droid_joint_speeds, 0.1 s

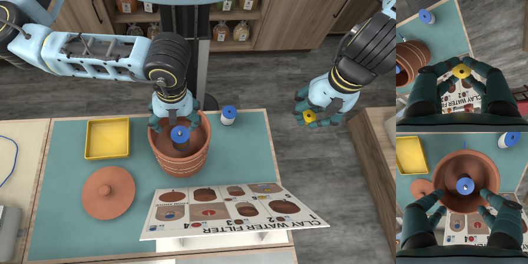R joints 77 25 -79 103 79 -99 -14, 428 -43 295, 0 -1 -100, 0 100 -1, 63, tips 18 -39 131, 19 39 131, -19 39 131, -19 -40 131. L joints 76 61 -67 109 -93 102 115, 455 266 346, 0 0 -100, 36 93 0, 4, tips 20 8 129, 19 -12 130, -19 -13 130, -19 11 130. Torso joints 864. Base. Camera 686 -19 818, -40 5 -92, 7 100 3

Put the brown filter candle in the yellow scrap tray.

[-0.10, -0.04, -0.08, -0.07, -0.12, 0.11, -0.03, 0.44, 0.000, 0.000, 0.000, 0.000, 0.000, 0.000, 0.000, 0.000, 0.000, 0.000, 0.000, 0.000, -0.02, 0.12, 0.04, -0.11, 0.03, -0.02, -0.30, 1.00, 0.000, 0.000, 0.000, 0.000, 0.000, 0.000, 0.000, 0.000, 0.000, 0.000, 0.000, 0.000, 0.000, 0.000, 0.000, 0.00]
